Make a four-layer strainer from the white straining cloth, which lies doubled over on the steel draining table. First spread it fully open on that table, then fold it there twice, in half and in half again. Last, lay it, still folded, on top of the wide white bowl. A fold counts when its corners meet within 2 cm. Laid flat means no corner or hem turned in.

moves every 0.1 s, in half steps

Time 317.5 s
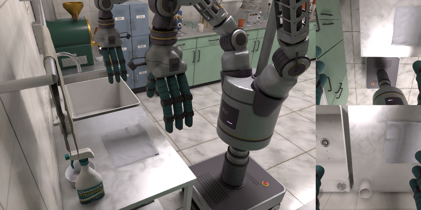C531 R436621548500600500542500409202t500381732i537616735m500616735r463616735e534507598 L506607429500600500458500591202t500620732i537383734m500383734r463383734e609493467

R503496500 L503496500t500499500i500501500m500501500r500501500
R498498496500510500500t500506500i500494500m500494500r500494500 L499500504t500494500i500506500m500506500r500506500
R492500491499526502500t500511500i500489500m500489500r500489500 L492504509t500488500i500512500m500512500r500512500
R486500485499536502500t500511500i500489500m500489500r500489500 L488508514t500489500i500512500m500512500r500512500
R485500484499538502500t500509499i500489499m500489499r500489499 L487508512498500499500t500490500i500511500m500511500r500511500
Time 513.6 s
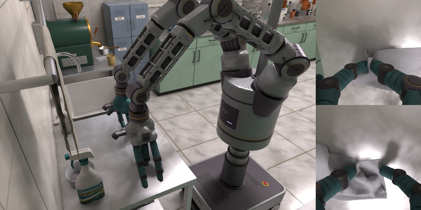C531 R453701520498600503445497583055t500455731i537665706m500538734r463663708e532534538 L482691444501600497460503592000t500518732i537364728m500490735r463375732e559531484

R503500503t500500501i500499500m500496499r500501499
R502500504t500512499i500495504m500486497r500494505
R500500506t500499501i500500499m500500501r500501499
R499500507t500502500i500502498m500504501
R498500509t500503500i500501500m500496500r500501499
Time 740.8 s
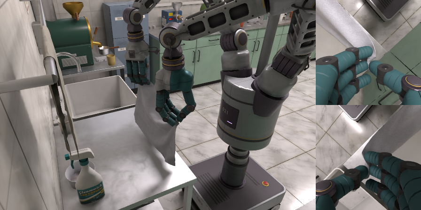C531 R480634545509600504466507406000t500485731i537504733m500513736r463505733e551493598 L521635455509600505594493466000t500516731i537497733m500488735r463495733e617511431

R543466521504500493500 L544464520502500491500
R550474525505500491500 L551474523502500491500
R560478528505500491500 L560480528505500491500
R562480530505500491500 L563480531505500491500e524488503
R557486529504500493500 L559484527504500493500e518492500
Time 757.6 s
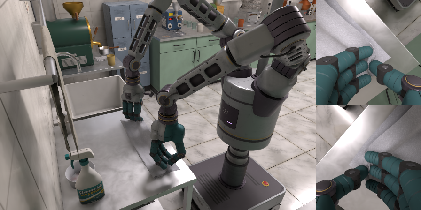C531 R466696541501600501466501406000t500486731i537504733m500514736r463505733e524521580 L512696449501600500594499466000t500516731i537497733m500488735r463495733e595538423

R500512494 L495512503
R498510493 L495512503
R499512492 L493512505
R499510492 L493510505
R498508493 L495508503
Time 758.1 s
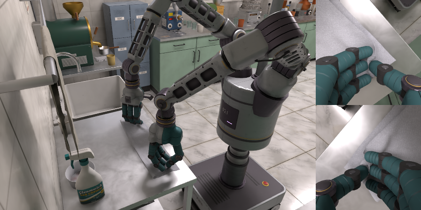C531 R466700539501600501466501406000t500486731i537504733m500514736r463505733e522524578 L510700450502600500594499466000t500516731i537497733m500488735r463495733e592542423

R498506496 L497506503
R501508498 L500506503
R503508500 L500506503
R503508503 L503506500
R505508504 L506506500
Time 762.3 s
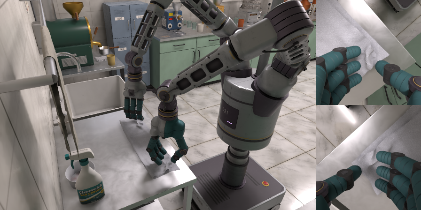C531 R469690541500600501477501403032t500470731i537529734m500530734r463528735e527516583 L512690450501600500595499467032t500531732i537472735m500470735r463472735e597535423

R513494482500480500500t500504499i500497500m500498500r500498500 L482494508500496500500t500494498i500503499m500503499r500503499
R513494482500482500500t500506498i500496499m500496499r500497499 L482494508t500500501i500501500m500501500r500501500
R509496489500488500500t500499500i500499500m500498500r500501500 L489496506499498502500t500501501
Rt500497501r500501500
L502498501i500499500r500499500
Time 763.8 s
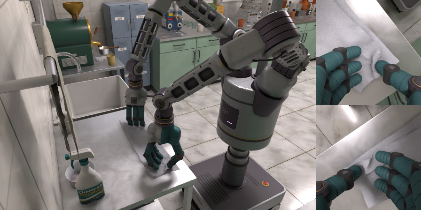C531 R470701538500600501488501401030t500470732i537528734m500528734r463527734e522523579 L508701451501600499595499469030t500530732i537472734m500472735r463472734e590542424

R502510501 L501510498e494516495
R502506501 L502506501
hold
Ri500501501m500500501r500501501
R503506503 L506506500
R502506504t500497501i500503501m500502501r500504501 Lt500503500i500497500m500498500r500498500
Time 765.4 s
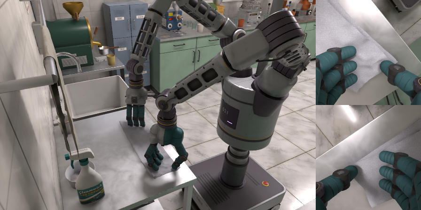C531 R470701540500600500488500401051t500459731i537537734m500539734r463539734e522523581 L511701450500600500595500469054t500543732i537460735m500460735r463459734e592542423

R505506507t500490501i500511501m500507501r500507501 L508506499t500511501i500491501m500491500r500493500
R503506508t500490501i500511501m500508501r500508501 L510506498t500512500i500490500m500490500r500492500
R503506508t500501500i500509501m500507501 L510506498
Rt500502499 L508506499t500512500i500489500m500493500r500493500
R503506503i500501500m500501500r500501500 Lt500506501i500495500m500496500r500496500
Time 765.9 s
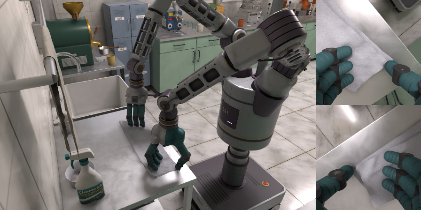C531 R471701542500600499488499401065t500452732i537547734m500545734r463546734e522522582 L512701449500600500595500469076t500555732i537451734m500450734r463450734e593541422

Rt500502500i500498500m500499500r500499500 L504504501t500494500i500503500m500502500r500502500
Ri500497500r500498500 Lt500486499i500508500m500506500r500506500
Ri500501500m500500501r500500501 Lt500485498i500509500m500507500r500508500
Rt500504499i500499500m500498500r500498500
Rt500508498i500497500m500496500r500496500 Lt500494499i500504500m500504500r500504500
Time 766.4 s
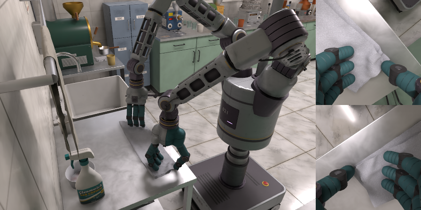C531 R470701542500600499488499401062t500454732i537545734m500544734r463544734e522522582 L512701449499600500595501469059t500543730i537457734m500455734r463456734e594541422

Rt500509498i500496500 Li500503500m500503500r500503500
Rt500506499 Lt500500501
Rt500502500m500498500r500498500 Lt500501501
Lt500502501
Rt500498501
hold
R503502505t500497501i500500501r500500501 L506502500t500502501i500500501r500500501
R503494505m500499501 L506494500m500500501
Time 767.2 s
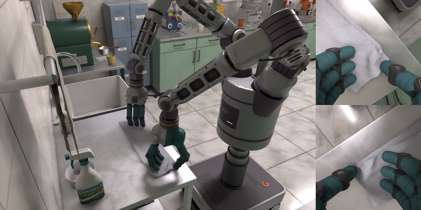C531 R471701542500600500488499401053t500460731i537542734m500541734r463541734e522522582 L512701449499600500595501469057t500543731i537458734m500457734r463458734e594541422

R503484503 L504484501
R502476501r500499500 L503474503i500501500m500501500
R502468501t500501500i500499500m500499500 L503468503t500499500i500502500m500502500r500501500
R502466501t500504499i500497499m500498499r500497499 L502466501t500496499i500503499m500503499r500503499
R501466498t500504501i500495500m500495500r500495500 L499466502t500492498i500505499m500505499r500505499
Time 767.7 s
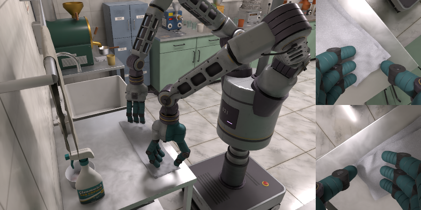C531 R471695542500600500488500401051t500460731i537541734m500539734r463540734e525519583 L513695449500600500595500469054t500542731i537461734m500459734r463459734e596537423

R501464496r500495500 L496464502t500496500i500504500m500504500r500505500
R501462493i500496500r500496500 L495462503t500497501i500504501m500503501r500504501
R502460489t500501500i500499500m500499500r500499500 L492458503m500503501r500503500
R501460490i500497500m500499500r500499500 L490460505t500498500i500501500m500501500r500501500e502498501
R501472493i500498500 L495474503t500493498i500503499m500503499r500504499
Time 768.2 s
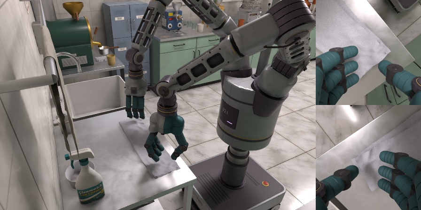C531 R470685540499600501488501401044t500463732i537536734m500535735r463535734e529514585 L510685450500600500595500469045t500538732i537465735m500464734r463464735e598532424

Lt500499500i500501500m500501500r500501500
Lt500501500i500499500m500501500
Lt500503501i500499500
R503498503500498500500t500497500i500503500m500503500r500503500
R509506508500490500500t500494500i500506500m500506500r500506500
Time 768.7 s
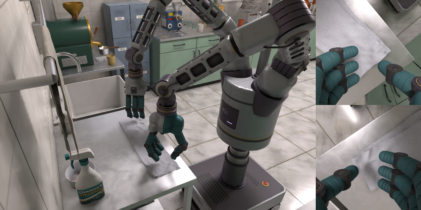C531 R471685540500600501489501401046t500462732i537536734m500536735r463536734e529513585 L510685450501600500595499469044t500537732i537465734m500465734r463466734e598533424

R514516512500484500500t500494500i500505500
R515522513498480499500
R515522513498482499500r500501500
R512520510500484500500
R512518508499488502500
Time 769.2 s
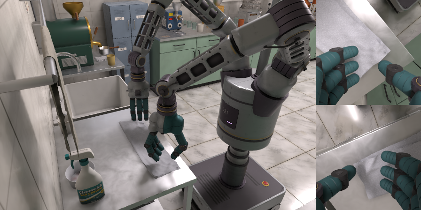C531 R474691542500600501506501400056t500457732i537540734m500541735r463541735e527516587 L510685450500600500595499469044t500537732i537465734m500465734r463466734e598533424

R509516505499492502500e491512489
R506516502500494500500
R503516500
R500516500
R501514498
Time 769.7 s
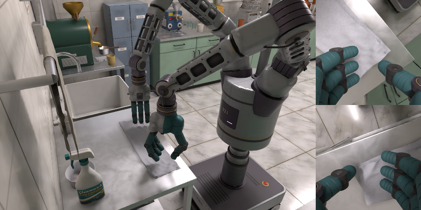C531 R474697543501600501509501400056t500457732i537540734m500541735r463541735e525518585 L510685450500600500595499469044t500537732i537465734m500465734r463466734e598533424

R500510494
R499508492
R498506490
R499506489
R498506487
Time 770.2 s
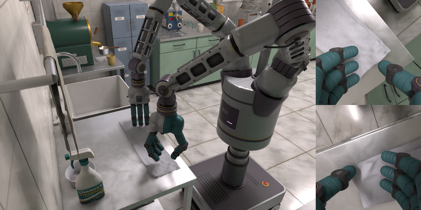C531 R474699540501600501509501400056t500457732i537540734m500541735r463541735e523521582 L510685450500600500595499469044t500537732i537465734m500465734r463466734e598533424

R499504489
R498502490
R500502494
R500504497
R500504500
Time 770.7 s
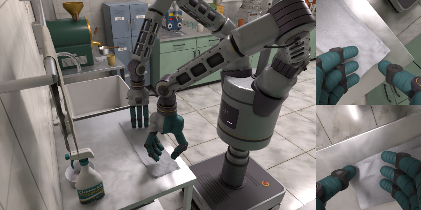C531 R473701538500600501509501400055t500457732i537540734m500540734r463540734e522522581 L510685450500600500595500469044t500537732i537465734m500465734r463466734e598532424

R502504501
hold
hold
R502504504i500501501r500502501
R502504507t500497500i500504501m500504501r500504501
Rm500505501r500505501
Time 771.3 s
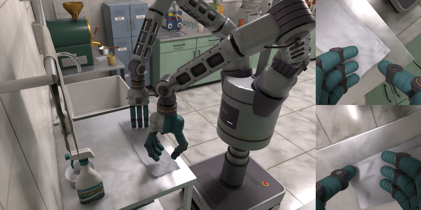C531 R473701538500600500509500400057t500456732i537541735m500541734r463541734e522523581 L510685450500600500595499469044t500537732i537465734m500465734r463466734e598533424

R501504508t500496500i500505500m500505500r500505501
R501504508t500495500i500506500m500507500r500507501
R502504510i500506500
R503504508t500493500i500507501m500508501r500509501
R503504508i500507501r500508501
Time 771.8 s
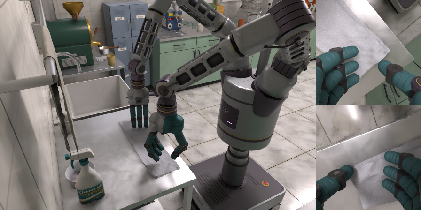C531 R473701540500600499509499400071t500449732i537548735m500548734r463547734e522522582 L510685450500600500595499469044t500537732i537465734m500465734r463466734e598533424

R502504507t500493500i500508501m500508501r500510501
R502504507t500496500i500508500m500507500r500509500
Ri500508500m500508500r500509500
hold
hold
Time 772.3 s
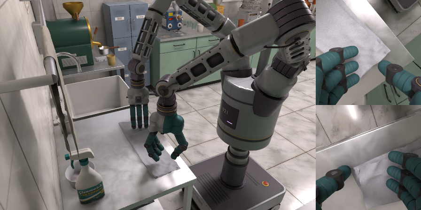C531 R472701541500600499509499400084t500445732i537557735m500557734r463557734e522522584 L510685450500600500595499469044t500537732i537465734m500465734r463466734e598533424

R504502501i500501500m500501500r500502501
R503492503r500500501
R503482503i500499500m500499500r500499501
R503470503i500497500m500497500r500497500
R503464500i500496500m500496500r500496500
R502458501m500496500r500496499
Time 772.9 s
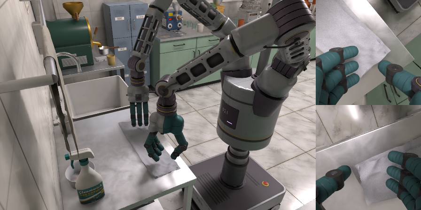C531 R473696541500600500509500400082t500445732i537555735m500555734r463555735e524519584 L510685450501600500595499469044t500537732i537465734m500465734r463466734e598533424

R497456503
R495450506
R492450506i500499500r500499500
R495466506
R499486502
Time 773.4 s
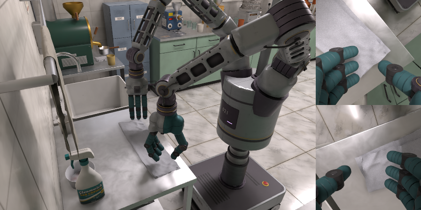C531 R471685542500600500509500400080t500445732i537553735m500553735r463553734e528513588 L510685450501600500595499469044t500537732i537465734m500465734r463466734e598533424

hold
hold
R506510490500494500500t500503500i500497500m500497500r500498500
R510524477499488502500t500505500i500495500m500495500r500495500
R511530472500484500500i500495500m500495500
